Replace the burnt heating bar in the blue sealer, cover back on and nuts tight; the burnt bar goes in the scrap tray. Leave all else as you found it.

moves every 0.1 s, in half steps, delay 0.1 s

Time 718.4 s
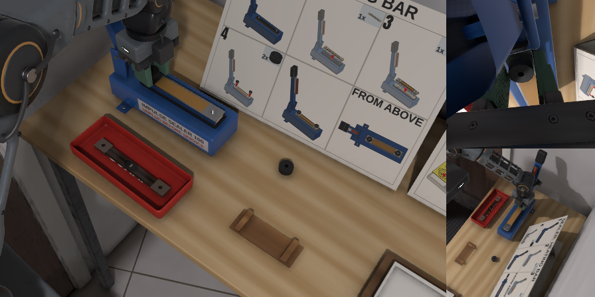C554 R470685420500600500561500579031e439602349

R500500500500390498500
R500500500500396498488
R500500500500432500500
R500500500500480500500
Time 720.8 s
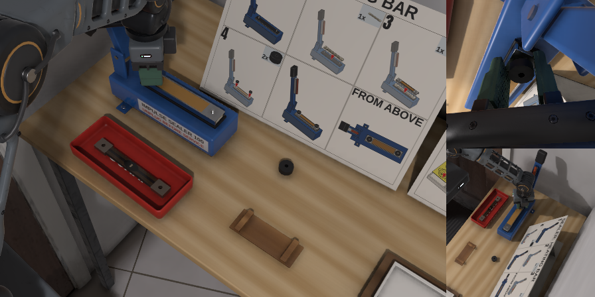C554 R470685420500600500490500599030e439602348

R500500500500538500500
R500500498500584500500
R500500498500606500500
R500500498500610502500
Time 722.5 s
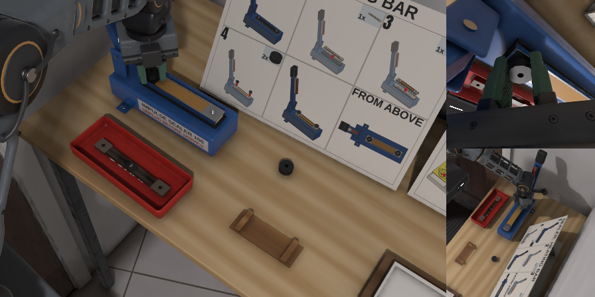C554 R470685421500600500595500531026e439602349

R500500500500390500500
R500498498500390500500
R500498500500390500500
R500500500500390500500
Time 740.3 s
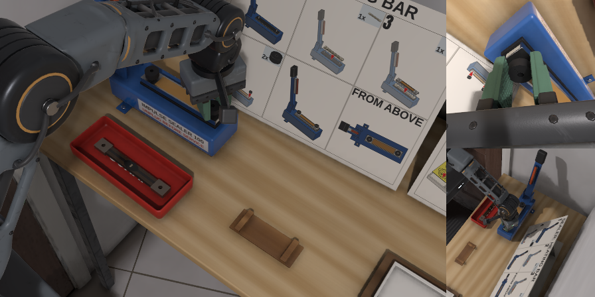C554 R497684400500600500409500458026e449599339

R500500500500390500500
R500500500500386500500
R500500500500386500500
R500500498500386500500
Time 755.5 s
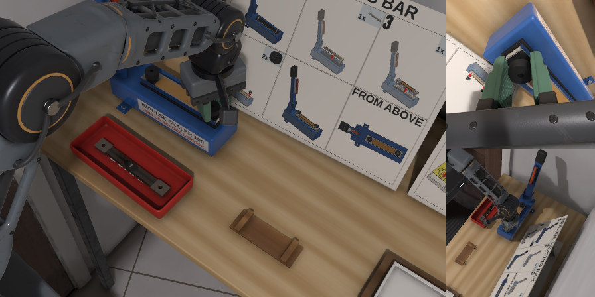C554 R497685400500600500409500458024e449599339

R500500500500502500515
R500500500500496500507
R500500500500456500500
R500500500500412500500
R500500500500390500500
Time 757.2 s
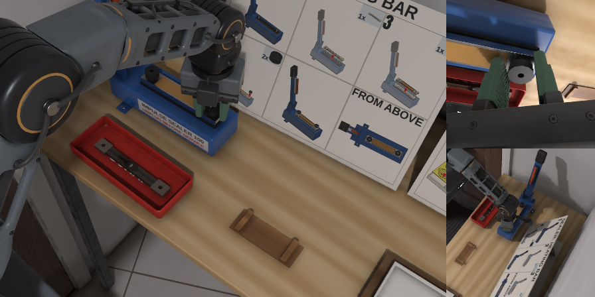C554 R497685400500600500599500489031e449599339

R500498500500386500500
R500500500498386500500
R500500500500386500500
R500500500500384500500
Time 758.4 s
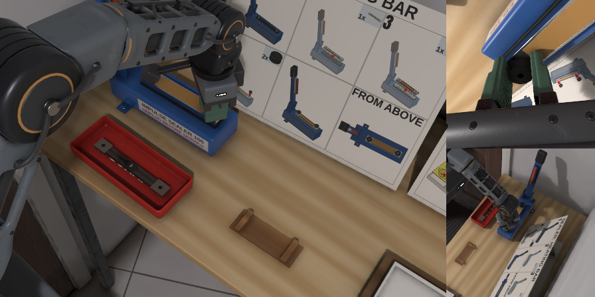C554 R497685400500600500481500598024e449599339

R500500500500616500500
R500500500500616500500
R500500500500614500500
R500500500502614500500
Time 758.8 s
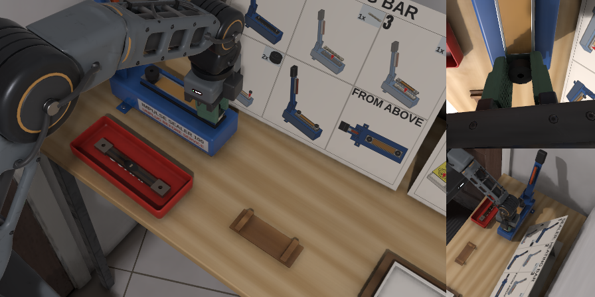C554 R497685400500600500559500581024e449599339

R500500500502616500500
R500500500501616502500
R500500500501614502500
R500500500500614500500
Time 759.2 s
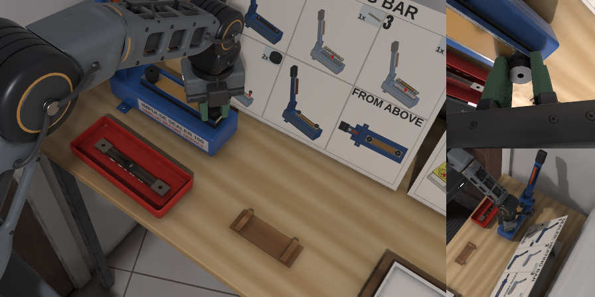C554 R497685400500600500599500510024e449599339

R500500500500614500500
R500500500500616500500
R500500500502616500500
R500500500502614500500
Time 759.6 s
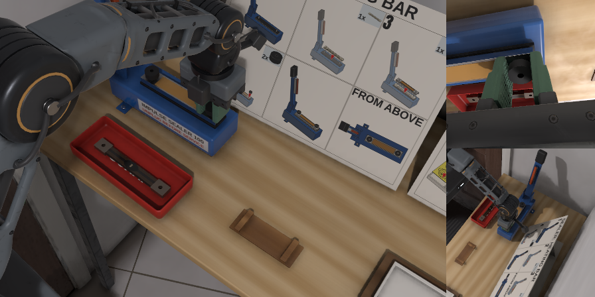C554 R497685400501600500574499433024e449599339

R500500500501614502500
R500500500501614502500
R500500500502616500500
R500500500500616500500
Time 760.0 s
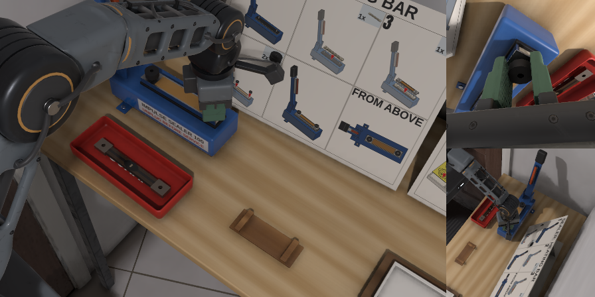C554 R497685400500600500500500400024e449599339

R500500500502614500500
R500500500502614500500
R500500500502608500500
R500500500500570500500
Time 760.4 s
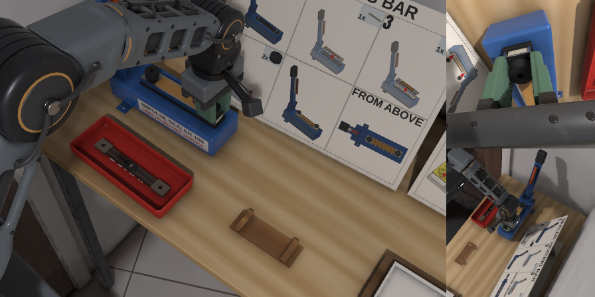C554 R497685400500600500426500433024e449599339

hold
hold
R500500500500500500500
R500500500500500500514
R500500500500502500507
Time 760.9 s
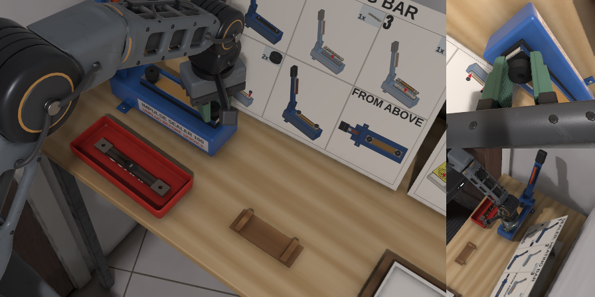C554 R497685400500600500409500459024e449600339

R500500500500496500500
R500500498500456500500
R500500498500414500500
R500500500500392500500
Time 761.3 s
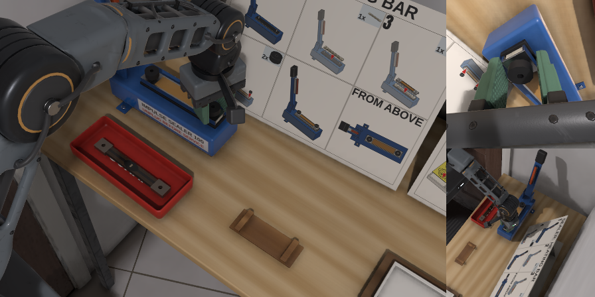C554 R497685400500600500419500441031e449599339

R500500500500388500500
R500500500500386500500
R500498500500386500500
R500498500500386500500
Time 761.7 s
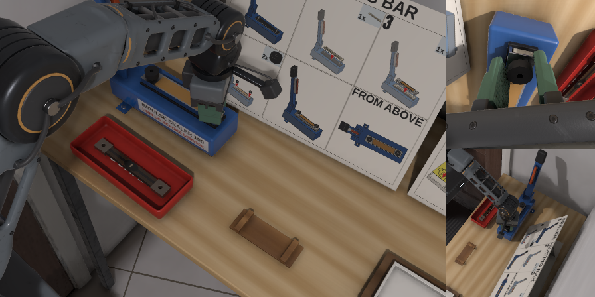C554 R497685400500600500488500401031e449599339

R500500500500386498500
R500500500500386498500
R500500500498388500500
R500500500498388500500
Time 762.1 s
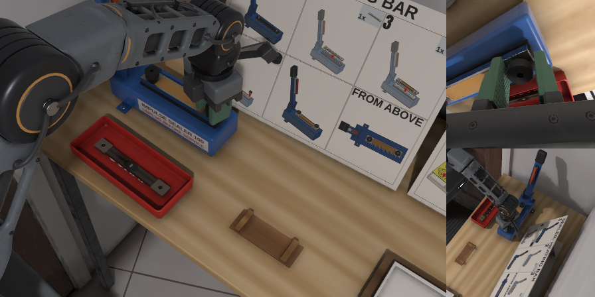C554 R497685400500600500565500424031e449599339

R500500500500386500500
R500498500500386500500
R502498500500386500500
R500500500500386498500
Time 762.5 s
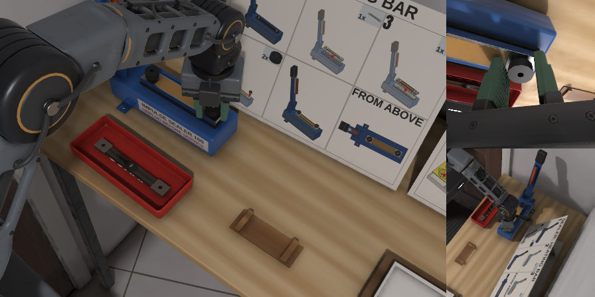C554 R497685400500600500600500497031e449599339

R500500500500388498500
R500500500500388500500
R500500500498386500500
R500500500500386500500
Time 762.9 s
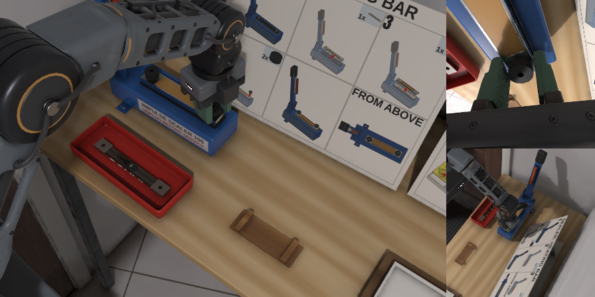C554 R497685400500600500570500571031e449599339

R500500500500394500482
R500500500500432500500
R500500500500470498500
hold
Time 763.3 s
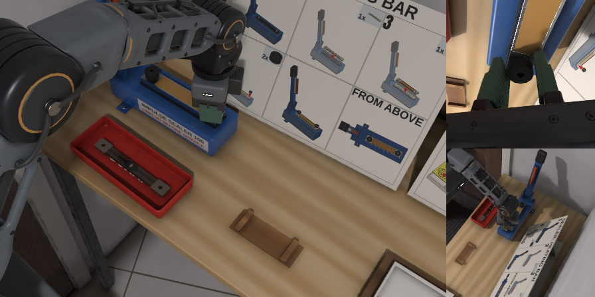C554 R497685400500600500516500599028e449599339

hold
hold
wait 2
R500500500500544500500
R500500500500586500500
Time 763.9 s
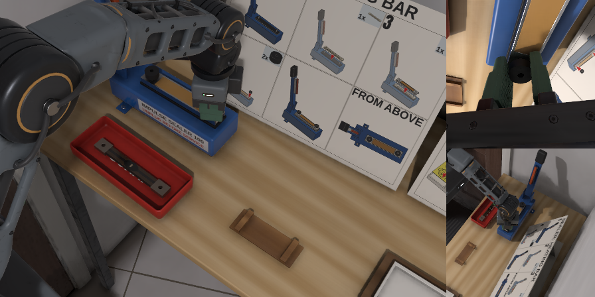C554 R497685400500600500514500599023e449599339

R500500500500604502500
R500500500501606502500
R500500500502606500500
R500500500500606500500
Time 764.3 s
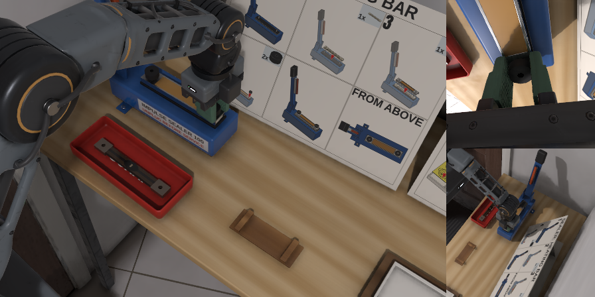C554 R497685400500600500574500567023e449599339

R500500500500606500500
R500500500500606500500
R500500500500606500500
R500500500500606502500
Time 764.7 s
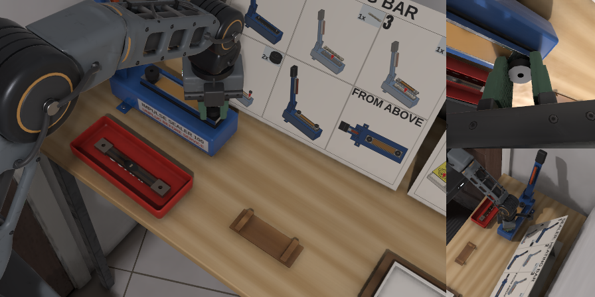C554 R497685400501600500600499496023e449599339

R500500500501604502500
R500500500502606500500
R500500500502606500500
R500500500502606500500
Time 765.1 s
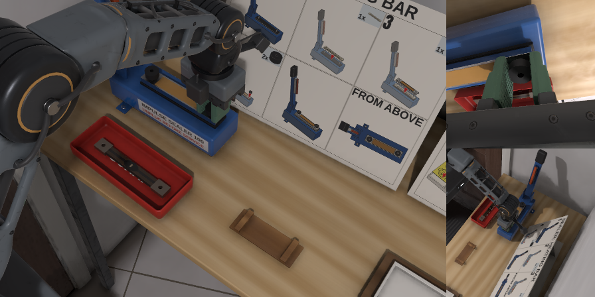C554 R497685400500600500569499428023e449599339

R500500500502606500500
R500500500502604500500
R500500500502588500500
R500500500502568500500
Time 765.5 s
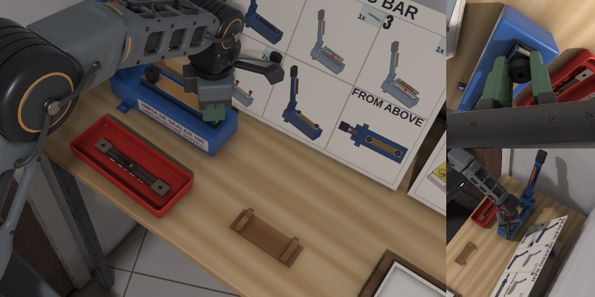C554 R497685400500600499501499400023e449600340

R500500500502546500500
R500500500500530500500
R500500500500524500500
R500500500500522500500
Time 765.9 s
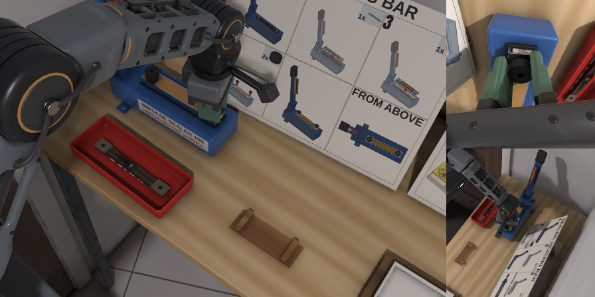C554 R497685400500600500466500406024e449599339

R500500500500522500500
R500500500500520500500
R500500500500520500500
R500500500500520500500
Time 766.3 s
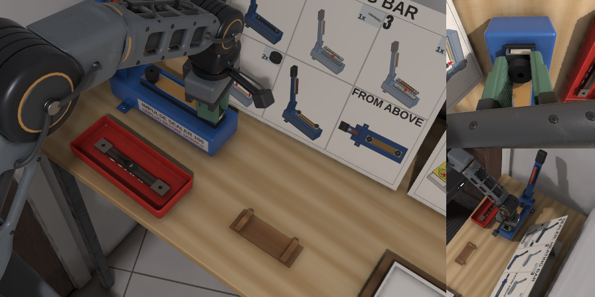C554 R497685400500600499453500412024e449599340

R500500500500520500500
R500500500500520500500
R500500500502520500500
R500500498502522500500
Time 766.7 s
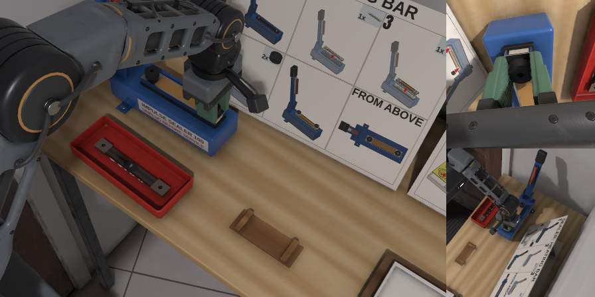C554 R497685400500600499441500419023e449600340

R500500498500536500500
R500500500500550500500
R500500500500556500500
R500500500500556500500
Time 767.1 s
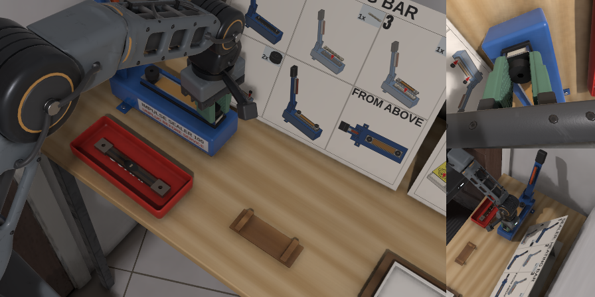C554 R497685400500600500423500436022e449599339

R500500500500490500500
R500500500500470500500
hold
R500500500
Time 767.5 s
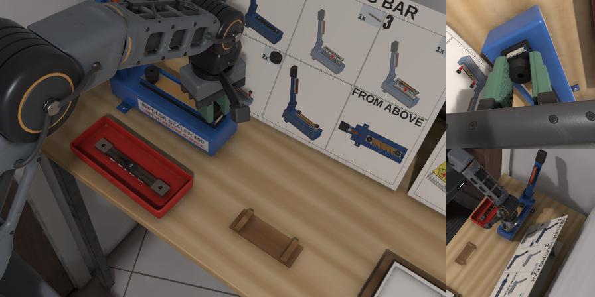C554 R497685400500600500419500442022e449599339

hold
R500500500500498500516
hold
hold
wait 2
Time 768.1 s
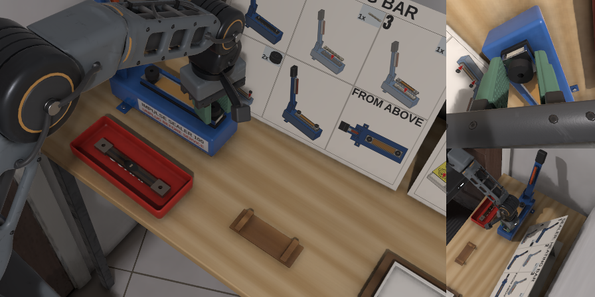C554 R497685400500600500419500441037e449600339

hold
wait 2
R500482500
R499462498500500500532
R488442483
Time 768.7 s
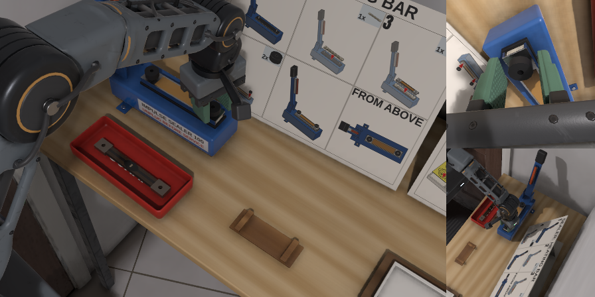C554 R497682400500600500419500441038e449599339

R473432467
R460432451
R457442447
R462456452
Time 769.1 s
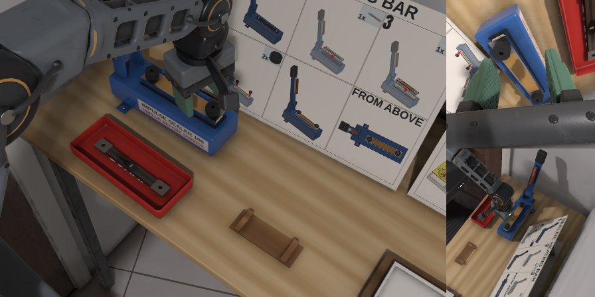C554 R491669392500600500419500441058e443592331

R473470465
R486486482
hold
hold
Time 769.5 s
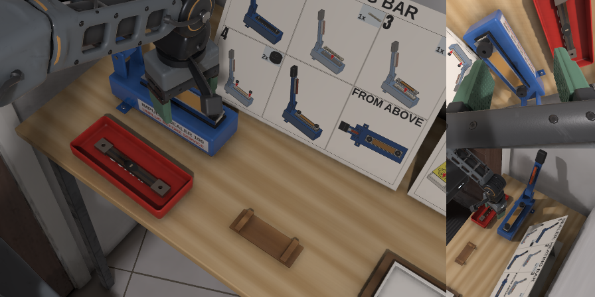C554 R486664386500600500419500441070e436588323

R500500500
hold
hold
hold
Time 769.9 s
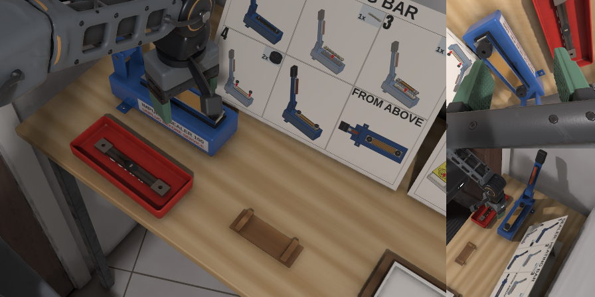C554 R486664386500600500419500441070e436588323

hold
hold
hold
hold
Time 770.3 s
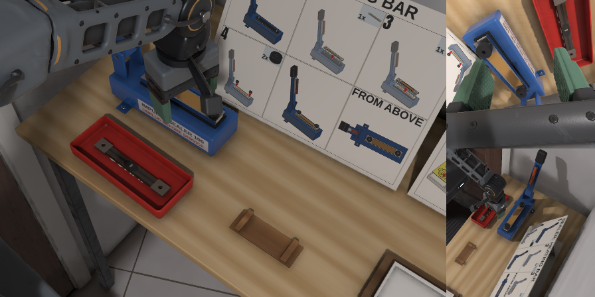C554 R486664386500600500419500441070e436588323

done
